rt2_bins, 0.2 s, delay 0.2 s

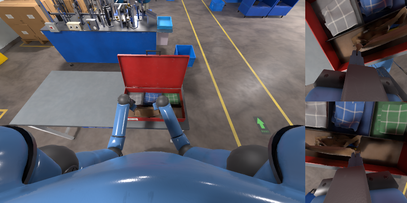R 499 -45 931, 32 7 -95, 28 -96 2, 2. L 497 160 923, 24 -7 -97, -55 -83 -8, 2. Base. Head 0 58. Camera 100 0 1671, 53 0 -85, 0 -100 0

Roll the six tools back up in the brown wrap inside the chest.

0 117 128 127 131 121 121 250 118 128 127 127 128 134 255 128 128 128 128 128
